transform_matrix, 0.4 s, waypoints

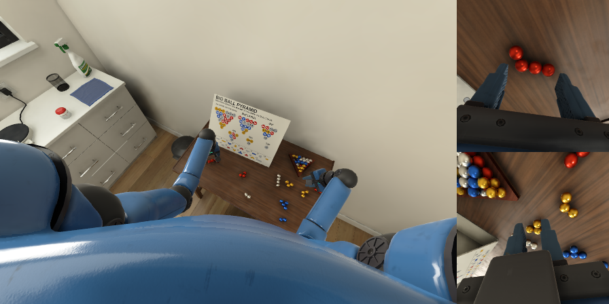R 417 -345 94, 23 21 -95, -84 -44 -31, 24. L 507 172 30, 0 0 -100, -49 87 0, 69. Base. Head 9 62. Camera 94 10 903, 47 7 -88, 15 -99 0
right matrix: 0.485 -0.843 0.233 0.417 -0.871 -0.441 0.214 -0.345 -0.078 -0.307 -0.949 0.094; gripper: 0.024
left matrix: -0.869 -0.494 0.002 0.507 -0.494 0.869 0.000 0.172 -0.002 -0.001 -1.000 0.030; gripper: 0.069
base: 0.000 0.000 0.000
head: 0.150 1.078

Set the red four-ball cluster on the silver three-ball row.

right matrix: 0.485 -0.843 0.233 0.417 -0.871 -0.441 0.214 -0.345 -0.078 -0.307 -0.948 0.094
left matrix: -0.869 -0.494 0.003 0.507 -0.494 0.869 0.000 0.172 -0.003 -0.002 -1.000 0.018
